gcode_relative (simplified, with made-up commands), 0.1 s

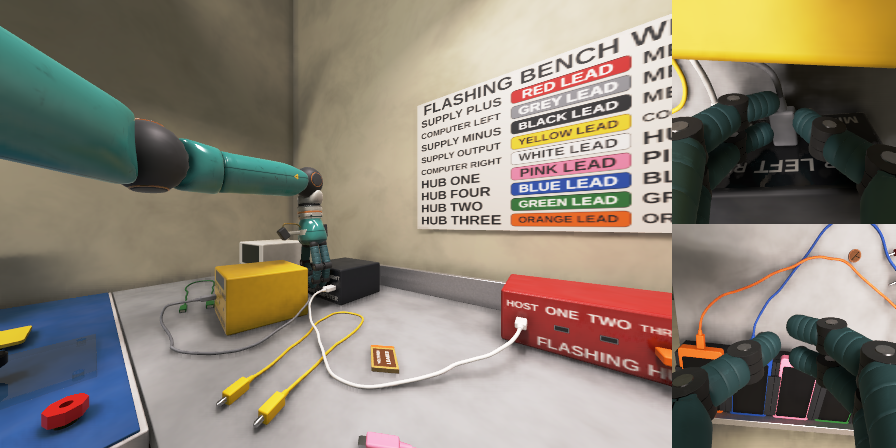R 339 -420 233, 0 0 -100, 18 98 0, 4, tips 0 -11 146, 12 10 147, -12 10 147. L 655 279 51, 0 -8 -100, 56 83 -6, 9, tips 0 14 145, 12 -11 146, -12 -14 147. Base. Head 22 0. Camera 183 34 185, 93 37 0, 37 -93 0

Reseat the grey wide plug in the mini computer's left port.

T1 G91 G1 X0.0 Y0.0 Z0.0 A0.0 B0.0 C0.0 S4.2
T2 G91 G1 X0.0 Y0.0 Z0.0 A0.0 B0.0 C0.0 S15.3
T2 M100 (thumb) 0.0 5.6 1.5
T2 M100 (index) 0.0 -4.1 1.0
T2 M100 (middle) 0.0 -4.6 1.0
